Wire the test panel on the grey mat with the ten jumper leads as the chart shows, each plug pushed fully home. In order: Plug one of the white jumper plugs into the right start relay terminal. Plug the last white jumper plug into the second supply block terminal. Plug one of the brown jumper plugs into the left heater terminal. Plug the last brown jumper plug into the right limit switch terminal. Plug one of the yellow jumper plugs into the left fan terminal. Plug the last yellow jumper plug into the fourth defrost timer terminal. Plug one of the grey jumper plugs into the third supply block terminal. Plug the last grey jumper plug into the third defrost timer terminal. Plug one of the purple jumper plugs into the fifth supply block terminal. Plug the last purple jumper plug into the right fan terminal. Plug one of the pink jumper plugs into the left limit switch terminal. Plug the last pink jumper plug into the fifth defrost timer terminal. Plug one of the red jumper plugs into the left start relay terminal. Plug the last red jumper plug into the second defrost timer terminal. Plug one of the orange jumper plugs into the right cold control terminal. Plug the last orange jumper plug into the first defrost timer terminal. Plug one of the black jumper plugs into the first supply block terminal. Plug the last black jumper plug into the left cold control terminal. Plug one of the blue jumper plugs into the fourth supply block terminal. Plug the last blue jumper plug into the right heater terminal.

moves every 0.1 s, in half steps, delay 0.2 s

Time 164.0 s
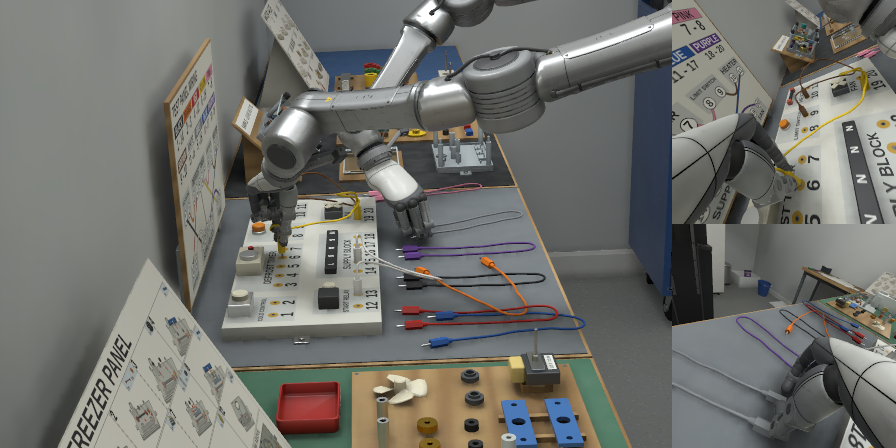C520 R528677728524596511542500409005t517535622i518566624m507547580r489543571e557577786 L467663700501600506549505413000t517460634i517439636m507451568r489454560e557591647

R503506497 Lt504464482
Lt504464482
Rt500501499 Lt504464482
Lt504464482
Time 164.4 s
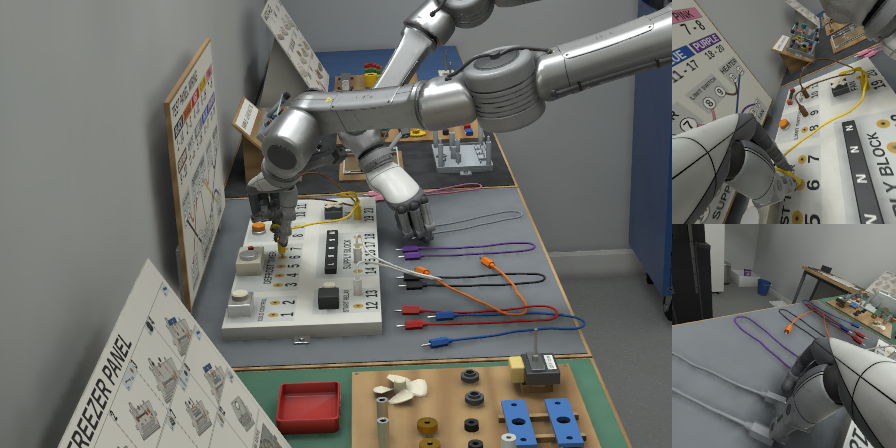C520 R529678727523597512542501409007t517534623i518567624m507547580r489543572e557578785 L467664700500600506549505413000t517460634i517439636m507451568r489454560e557591648

Lt504464482
Lt504464482
Lt504464482
Lt504464482
